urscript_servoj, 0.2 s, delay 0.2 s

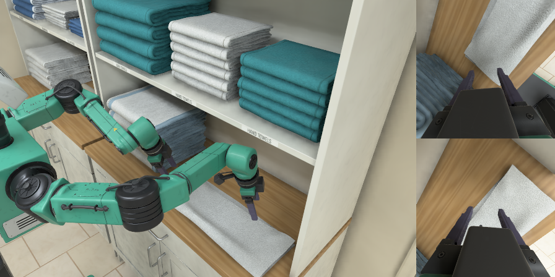R joints 115 63 -121 77 96 -67 69, 569 -448 87, 31 -4 -95, -79 -57 -23, 60. L joints 106 -6 -103 88 82 -77 42, 483 -144 95, 41 -1 -91, -74 -60 -32, 54. Torso joints 679. Camera -37 -865 810, 58 60 -55, 72 -69 0
servoj([1.9988, 1.0925, -2.1106, 1.3520, 1.6826, -1.1643, 1.1991]) # right
rq_move(64) # right
servoj([1.8502, -0.1067, -1.8037, 1.5322, 1.4336, -1.3408, 0.7390]) # left
rq_move(82) # left
set_torso([0.679])

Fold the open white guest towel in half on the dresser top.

servoj([1.9832, 0.9388, -2.0967, 1.4591, 1.7278, -1.2253, 1.0469]) # right
servoj([1.8382, -0.0170, -1.8263, 1.7668, 1.2946, -1.3249, 1.2854]) # left
rq_move(92) # left
